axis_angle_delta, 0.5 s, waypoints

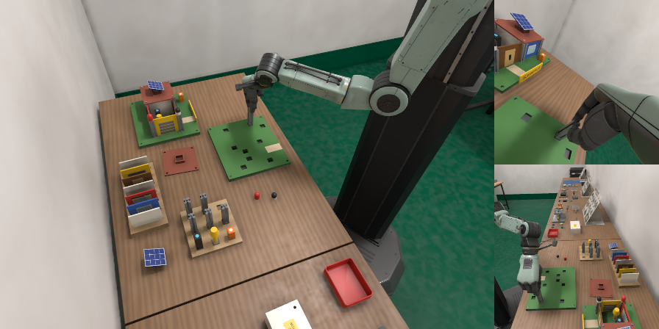R 148 -491 905, 1 1 -100, -57 -82 -1, 4, tips 19 40 148, 21 70 150, 8 54 76, -14 52 67. Base. Camera 914 95 1675, -52 -41 -75, -63 78 1

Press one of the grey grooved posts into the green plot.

position: 0.0 0.0 -0.5; gripper: 0.0; thumb: 0.1 1.4 -0.4; index: 0.2 -1.5 -0.5; middle: 0.0 0.0 0.0; ring: 0.0 -0.1 0.1
base: 0.0 0.0 0.0
